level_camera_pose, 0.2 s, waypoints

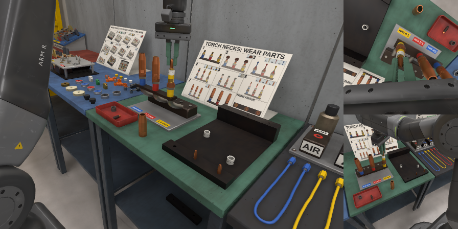R 9 158 718, 0 100 0, -98 0 17, 11. Base. Camera 390, 2 45 89, 100 -5 0
R502539429500600500402500517011 B500500500

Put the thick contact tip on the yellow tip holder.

R502540429500600500402500517026
